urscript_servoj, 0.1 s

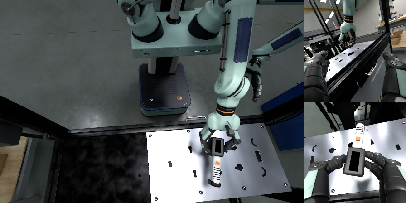R joints -63 70 -50 96 43 12 97, 708 79 93, 60 1 -80, -18 -97 -15, 47, tips 0 -34 176, 15 36 178, -15 35 178. L joints 50 49 -9 135 52 97 -155, 437 260 93, 70 -72 -2, -69 -66 -29, 152, tips 0 92 177, 15 -91 178, -15 -91 178. Torso joints 504. Camera 763 -213 724, -41 6 -91, 9 100 2
servoj([-1.1066, 1.2203, -0.8743, 1.6692, 0.7481, 0.2167, 1.6975]) # right
rq_move(177) # right
set_thumb([0.000, -0.034, 0.176]) # right
set_index([0.015, 0.036, 0.178]) # right
set_middle([-0.015, 0.035, 0.178]) # right
servoj([0.8707, 0.8563, -0.1552, 2.3517, 0.9068, 1.6885, -2.7078]) # left
rq_move(0) # left
set_thumb([0.000, 0.092, 0.177]) # left
set_index([0.015, -0.091, 0.178]) # left
set_middle([-0.015, -0.091, 0.178]) # left
set_torso([0.504])

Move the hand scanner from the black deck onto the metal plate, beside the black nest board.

servoj([-1.1226, 1.2567, -0.8410, 1.5918, 0.7150, 0.2456, 1.6919]) # right
rq_move(201) # right
set_thumb([0.000, -0.011, 0.169]) # right
set_index([0.015, 0.018, 0.174]) # right
set_middle([-0.015, 0.015, 0.173]) # right
servoj([0.8713, 0.8588, -0.1550, 2.3500, 0.9063, 1.6886, -2.7086]) # left
set_torso([0.505])
